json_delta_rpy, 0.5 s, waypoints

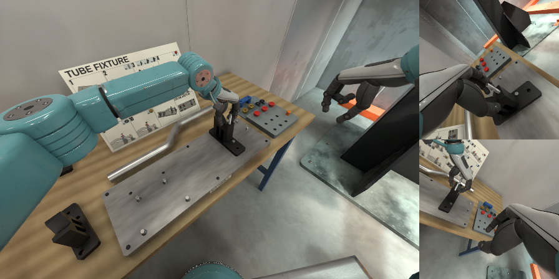R 402 -359 1097, 0 1 -100, 98 18 0, 14, tips 15 26 124, 15 68 126, 6 44 74. L 554 -139 976, 0 -1 -100, -52 86 0, 31, tips 15 -23 124, 24 -70 125, 7 -70 125. Base. Camera 155 -13 1337, 66 -11 -75, -17 -99 0

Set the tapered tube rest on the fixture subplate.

{"right": {"position": {"x": -0.2, "y": -0.1, "z": 0.3}, "thumb": {"thumb_x": 0.1, "thumb_y": -0.1, "thumb_z": 0.0}, "index": {"index_x": 0.2, "index_y": 0.1, "index_z": -0.5}, "middle": {"middle_x": -0.1, "middle_y": 0.1, "middle_z": 0.3}}, "left": {"position": {"x": -0.5, "y": 18.0, "z": 87.5}, "rotation": {"roll": 0.0, "pitch": -0.1, "yaw": 14.9}, "grip": 0.34, "thumb": {"thumb_x": 0.0, "thumb_y": 0.8, "thumb_z": -0.3}, "index": {"index_x": 0.2, "index_y": -0.7, "index_z": 0.1}, "middle": {"middle_x": 0.3, "middle_y": -0.2, "middle_z": 0.0}}, "base": {"forward": 0.0, "left": -0.1, "turn_left": 0.0}}
